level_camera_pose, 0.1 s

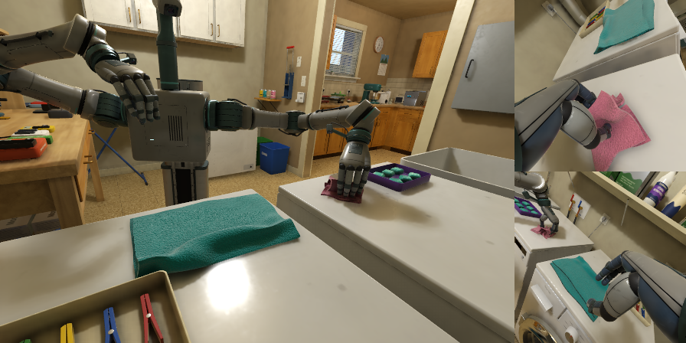R -244 81 533, 29 96 -6, 78 -27 -56, 36, tips 15 22 122, 21 73 123, 4 73 123, -13 74 120, -28 75 108. L 256 264 597, 1 100 1, 40 -1 92, 22, tips 16 -28 120, 20 -64 122, 4 -67 122, -12 -62 120, -27 -64 108. Camera 284, 2 35 94, 100 -5 0
R439520383529596494578473444036t500500500i500500500m500500500r500500500l500500500 L564566399501600501540499592022t500500500i500500500m500500500r500500500l500500500

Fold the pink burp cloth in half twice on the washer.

R439520383528596494579473444036t500499500l500499500 L564567400501600501540498592025t499504501i501500500r500501500l500501500
